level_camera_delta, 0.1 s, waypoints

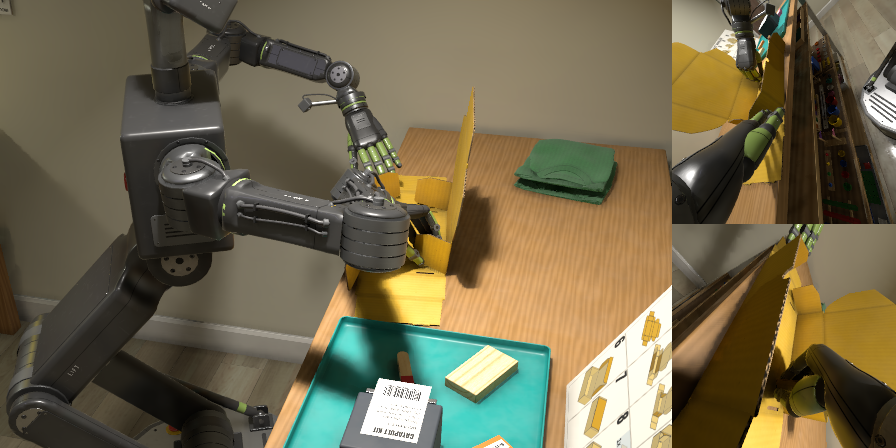R 144 874 1364, 47 85 -22, 43 0 90, 0, tips 15 40 123, 18 52 125, 3 51 124, -13 49 121, -27 49 109. L 59 874 1722, 23 97 1, -25 5 97, 30, tips 55 -104 75, 27 -143 96, 5 -153 102, -18 -145 98, -39 -120 88. Base. Camera 1732, -1 50 86, 100 2 0

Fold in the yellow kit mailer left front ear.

R499507498500500502500t504528485i501482492m501494496r500498499l500500500 L523498490501513494501t500500500i500501500m499499499r500501501l500497496 B500500500
